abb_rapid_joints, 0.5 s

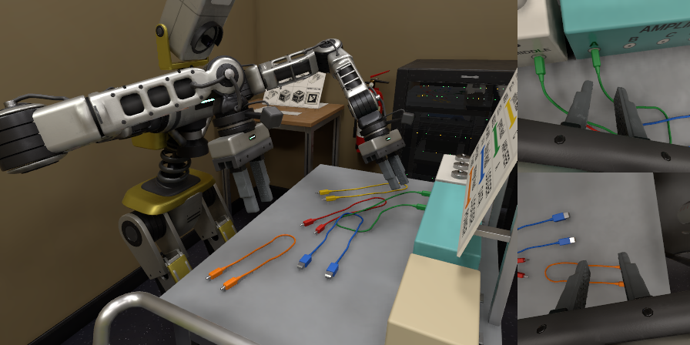R joints 103 67 -85 122 89 -91 55, 414 -262 1027, 29 0 -96, 0 -100 0, 36. L joints 112 32 -123 96 78 -46 51, 575 127 944, 52 -14 -84, -34 -94 -5, 28. Torso joints 380. Base. Camera 701 -727 1292, -49 79 -37, 86 51 -3
T_ROB_R: MoveAbsJ [103.0,66.8,-85.3,122.0,89.3,-91.4,55.0], vmax, fine, tool0;
T_ROB_R: g_MoveTo 36.3;
T_ROB_L: MoveAbsJ [111.6,32.3,-122.7,96.1,78.0,-46.0,50.9], vmax, fine, tool0;
T_ROB_L: g_MoveTo 27.8;
Set_torso [380.3];
Set_base [0.0,0.0,0.0];

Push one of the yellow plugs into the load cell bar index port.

T_ROB_R: MoveAbsJ [103.0,66.8,-85.3,122.0,89.3,-91.5,55.1], vmax, fine, tool0;
T_ROB_L: MoveAbsJ [110.8,38.4,-120.8,99.6,87.0,-43.4,23.4], vmax, fine, tool0;
